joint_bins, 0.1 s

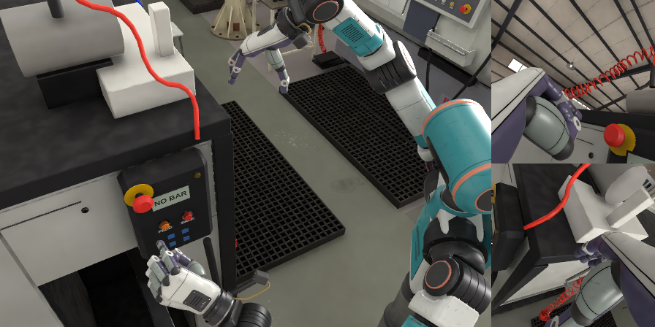R joints 140 0 -85 38 94 -103 39, 503 19 1767, 0 0 -100, 100 0 0, 93, tips 15 -10 122, 21 103 119, 4 105 123, -13 105 119, -28 102 98. L joints 32 51 3 107 35 -16 73, 582 370 1619, 81 -58 6, -36 -58 -73, 0, tips 21 -45 80, 18 -50 119, 6 -37 87, -9 -32 78, -19 -32 71. Torso joints 680. Camera 304 750 2262, 21 -69 -70, -96 -30 0

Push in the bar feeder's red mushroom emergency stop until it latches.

128 128 128 130 128 128 129 255 128 128 128 128 128 128 128 128 128 128 128 128 128 128 128 122 133 133 129 132 131 129 0 128 128 128 128 128 128 128 128 128 128 128 128 128 128 128 128
